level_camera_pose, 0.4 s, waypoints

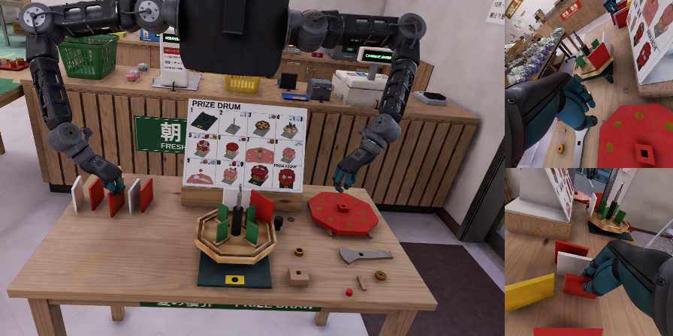R -382 631 952, 9 96 26, 95 0 -32, 3, tips 13 35 125, 24 51 126, 6 55 125, -10 41 63. L 351 543 946, 0 100 0, 85 0 52, 16, tips 15 -31 124, 24 -62 125, 6 -62 125, -10 -40 66. Base. Camera 1516, 5 47 88, 99 -10 0
R405658488509596526595500468003t500500500i500500500m500500500r500500500 L588636486500600500585500552016t500500500i500500500m500500500r500500500 B500500500

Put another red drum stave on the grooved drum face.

R406652482509596526594500467000t504518494i499496497m500494497r500500496
